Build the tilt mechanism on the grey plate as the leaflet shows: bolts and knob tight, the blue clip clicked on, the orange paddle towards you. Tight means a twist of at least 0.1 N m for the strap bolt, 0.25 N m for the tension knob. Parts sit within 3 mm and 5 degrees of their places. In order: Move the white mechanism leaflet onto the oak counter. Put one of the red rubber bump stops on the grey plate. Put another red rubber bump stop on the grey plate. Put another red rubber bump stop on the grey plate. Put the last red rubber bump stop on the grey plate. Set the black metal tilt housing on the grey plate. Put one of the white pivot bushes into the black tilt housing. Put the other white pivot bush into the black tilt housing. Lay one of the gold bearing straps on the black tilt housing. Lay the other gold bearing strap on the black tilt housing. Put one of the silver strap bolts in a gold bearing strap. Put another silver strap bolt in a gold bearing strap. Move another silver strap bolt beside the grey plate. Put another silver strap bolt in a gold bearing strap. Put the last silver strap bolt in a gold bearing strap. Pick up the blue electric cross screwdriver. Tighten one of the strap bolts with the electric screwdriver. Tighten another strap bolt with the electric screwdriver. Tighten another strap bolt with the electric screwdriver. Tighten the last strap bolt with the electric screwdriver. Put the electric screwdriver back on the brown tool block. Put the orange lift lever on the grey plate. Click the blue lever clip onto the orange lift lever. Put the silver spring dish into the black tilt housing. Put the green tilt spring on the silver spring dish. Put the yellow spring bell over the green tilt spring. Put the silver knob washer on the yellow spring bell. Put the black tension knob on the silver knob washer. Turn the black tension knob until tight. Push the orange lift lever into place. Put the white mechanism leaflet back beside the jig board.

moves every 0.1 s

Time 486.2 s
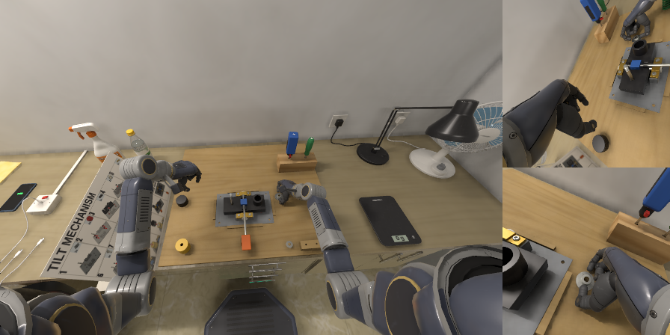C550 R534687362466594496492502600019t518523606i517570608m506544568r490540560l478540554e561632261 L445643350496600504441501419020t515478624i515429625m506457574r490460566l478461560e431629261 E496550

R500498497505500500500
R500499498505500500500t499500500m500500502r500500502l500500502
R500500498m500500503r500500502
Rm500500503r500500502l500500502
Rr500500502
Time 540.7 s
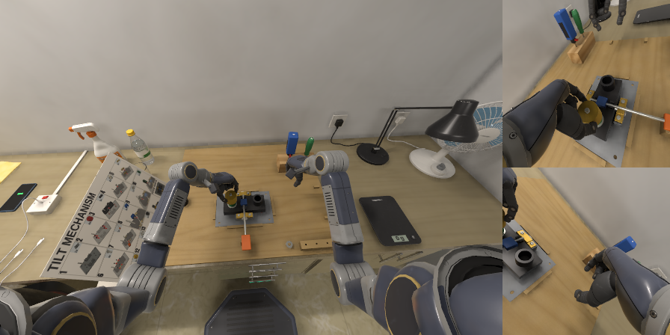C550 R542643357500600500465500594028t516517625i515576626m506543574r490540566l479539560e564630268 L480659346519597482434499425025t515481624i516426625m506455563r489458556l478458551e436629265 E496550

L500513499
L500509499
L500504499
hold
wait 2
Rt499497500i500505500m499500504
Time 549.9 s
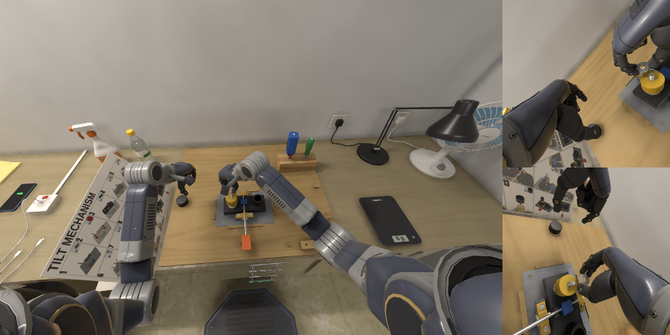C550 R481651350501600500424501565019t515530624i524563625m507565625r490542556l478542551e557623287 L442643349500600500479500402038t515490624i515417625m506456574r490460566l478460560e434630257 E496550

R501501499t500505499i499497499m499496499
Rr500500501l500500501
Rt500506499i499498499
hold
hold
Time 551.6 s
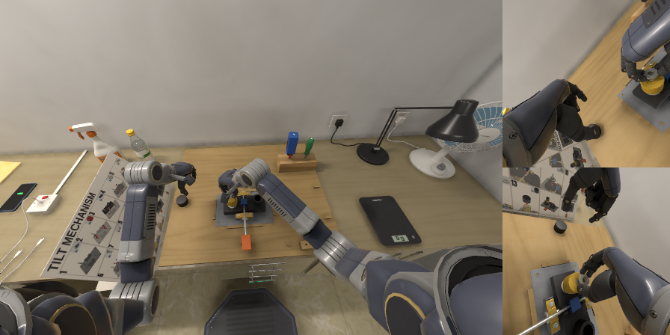C550 R481653346501600500424501565020t515530625i523563625m506565625r490542557l478542552e557625282 L442643349500600500479500402038t515490624i515417625m506456574r490460566l478460560e434630257 E496550

R501499499
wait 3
R500500499
R500501498
R501503498
R501504499t499507498
R501506499
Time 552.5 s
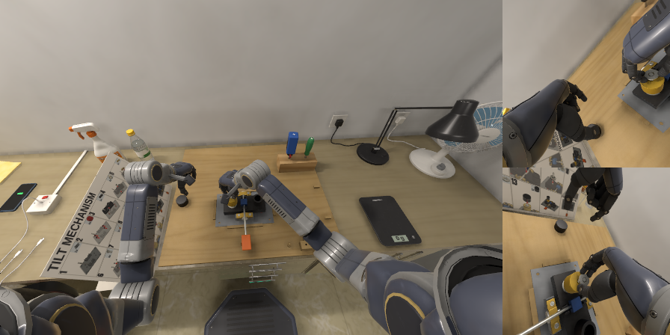C550 R481654346501600500424500565020t515530625i523563625m506565625r490542557l478542552e557626282 L442643349500600500479500402038t515490624i515417625m506456574r490460566l478460560e434630257 E496550

R500507499
R501507499
R500506499
R501504499
R501501499
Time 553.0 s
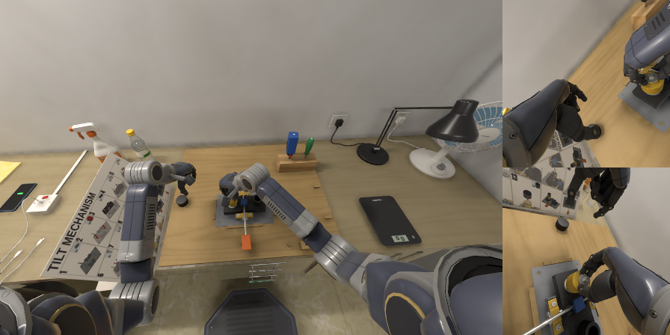C550 R481658346501600500424500565019t514530624i523563625m506565625r490542557l478542552e557626280 L442643349500600500479500402038t515490624i515417625m506456574r490460566l478460560e434630258 E496550

hold
hold
Li500499500m500500501
Lt500505501i502493501m499499512
Lt500513501i505485501m498487534
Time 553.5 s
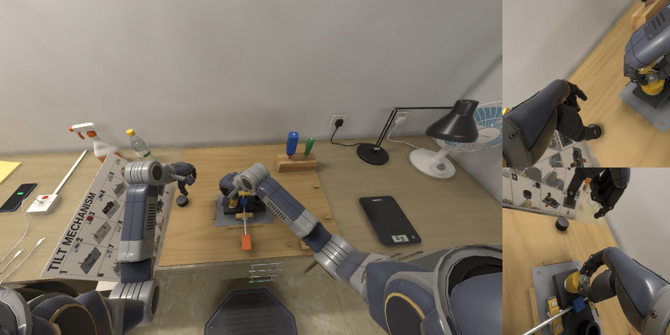C550 R481658346501600500424501565019t514530624i523563625m506565625r490542557l478542552e557626280 L442643350500600500479500402044t515493625i516412626m506457582r490460566l478460560e434630258 E496550

Lt500519499i505484500m499456547
Lt500516498i506486498m501443537
Lt500510498i504492498m502457515
Lm502475502
hold
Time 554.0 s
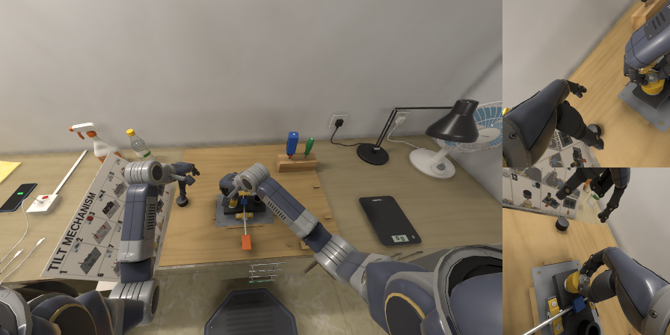C550 R481658346501600500424501565019t514530624i523563625m506565625r490542557l478542552e557626280 L442643350500600500479500402096t515512623i523394624m506397626r490460566l478460560e434630258 E496550

hold
Rt500503499i500499500m500497499 Lt500492501i500508501m500511499
Rt499500500i500499500m500499500 Lt500487501i500512501
Rt500499500i500502500m500502500 Lt500485501i500513501m500511500
Rt500497500i500503500m500503500 Lt500487500i500511500m500512500
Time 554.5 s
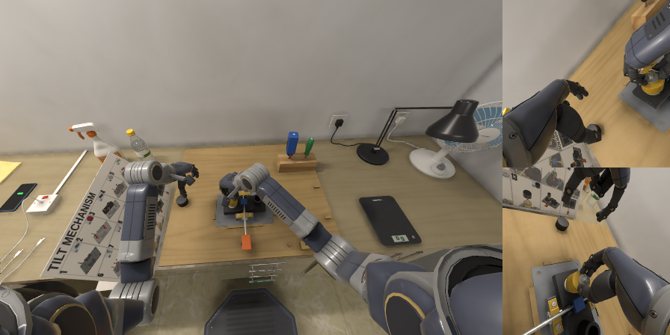C550 R481658346501600500424501565022t514529624i524564625m506566625r490542557l478542552e557626280 L442643350500600500479500402076t515498624i523408626m507407625r490460566l478460560e434630258 E496550

Rt500496500i500504500m500504500 Lt500497500i500501500m500503500
Rt500493500i500507500m500507500r500500502l500500501 Lt500493501i500503500m500505500r500500498l501500499
Ri500508500m500507500 Lt500497500i500503500m500503500r501500500l501500500
Rt501496500i500508500m501507500r500498506l501497504 Li500503500
Ri500502500l500499503 Li500503500r500500501
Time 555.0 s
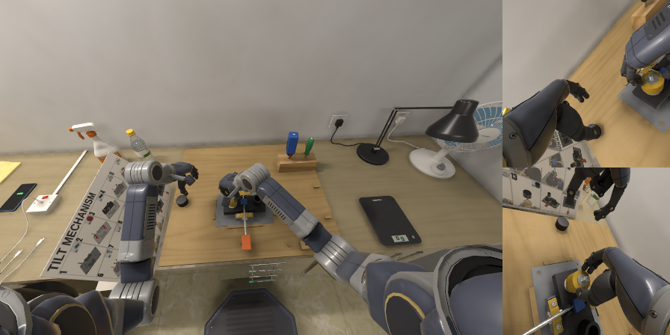C550 R481658346501600500424501565038t515522624i524574625m506575625r490541561l478540554e557626280 L442643349500600500479500402062t515491624i523413626m506415625r491460566l479461559e434630257 E496550

Rm500499500r500500504l501498505 Lt500496500m500503500r499500500
Rt500499500m500497500r500500502l501499504 L498503499500499500500t499500500m500501500
R500499499r500500502 L494510500500497500500
R500496499l500500502 L486519501500494500500t500502500m500499500
R500493499r500500502 L479528502500491500500
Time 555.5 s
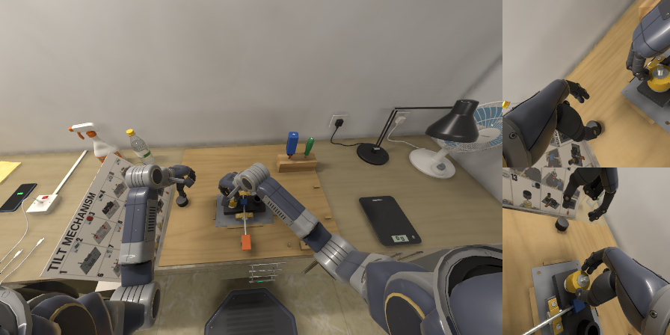C550 R481657346501600500424501565038t515521624i523573625m506573625r490541565l479539559e557626280 L438649350500600500486500401061t515491624i523415626m506416625r490460566l479460560e435631256 E496550

R500487499 L475534502500489500500
R500480499 L473536502501489501500
R501474499 L474536502501489501500
R501470499 L477534502500490500500
R500471499 L483528501500493500500
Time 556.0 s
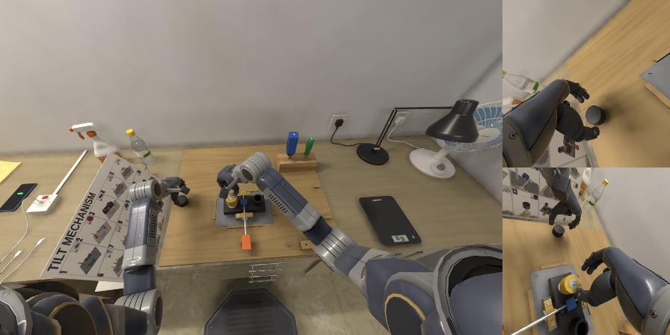C550 R481644346501600500424500565038t515521624i523573625m506573625r490541566l479539560e557624285 L424669352501600500505500400061t515491624i523415626m506415625r490460566l479460560e437632251 E496550

R500476499 L491519500501496501500
R501484499 L497510499
R501492499 L500503499
L500500499500500500500
hold
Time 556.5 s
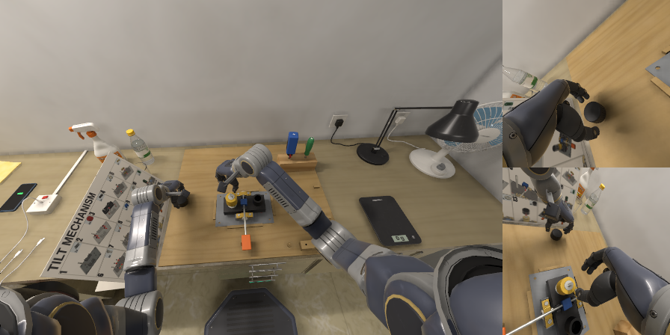C550 R481639346501600500424501565038t515521624i523573625m506573625r490541566l479539560e556622288 L422673352500600500508500400061t515491624i523415626m506415625r490460566l479460560e438633250 E496550

hold
L500506502
L500513505
L501515504
L501513501500500500500
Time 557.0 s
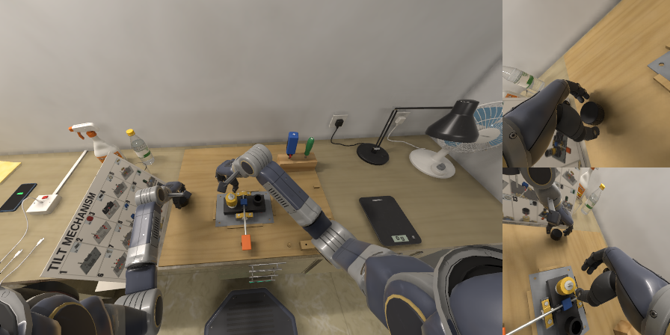C550 R481639346501600500424501565038t515521624i523573625m506573625r490541566l479539560e556622288 L422679354500600500508500400061t515491624i523415626m506415625r490460566l479460560e437632251 E496550

L501507499
hold
hold
Lt500495500i501503500m500505500
hold
L501500499i500504500m500505500
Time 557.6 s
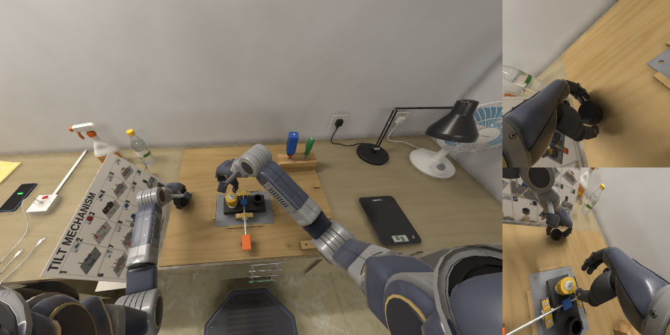C550 R481639346501600500424501565038t515521624i523573625m506573625r490541566l479539560e556622288 L422680354500600500508500400055t515488625i524417626m506419625r490460566l479460560e437632251 E496550

Lt500496500i500505500m500505500
Lt500496500m500505500
L500499499t500496500i500505500m500505500
Lt500496500i500506500m500505500
Lt500496500i500506500m500501500
